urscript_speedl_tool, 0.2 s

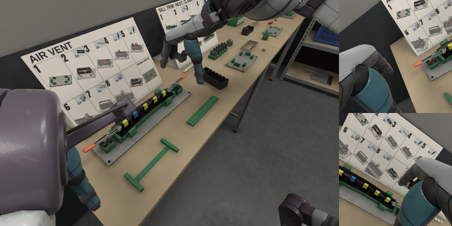R 32 288 462, 0 100 0, -77 0 63, 85, tips 21 -14 151, 22 128 153, 9 55 93. L -187 309 139, 0 100 0, 78 0 -63, 83, tips 21 14 152, 22 -126 154, 9 -54 93. Camera 493, 0 72 70, 100 0 0

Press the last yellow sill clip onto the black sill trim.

halt
